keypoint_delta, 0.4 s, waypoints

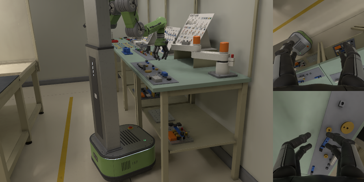R 171 324 1810, 0 100 0, -88 -1 -48, 40, tips 18 -28 146, 18 28 146, -18 28 146, -18 -28 146. L -393 204 2211, 0 100 0, 27 0 96, 126, tips 18 74 147, 18 -74 147, -18 -74 147, -18 74 147. Base. Camera 1196, -1 30 95, 100 4 0

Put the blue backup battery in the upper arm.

R500520507496500499504500505t500500500i500500500m500500500r500499500 L501500500499499500498500501 B500501500
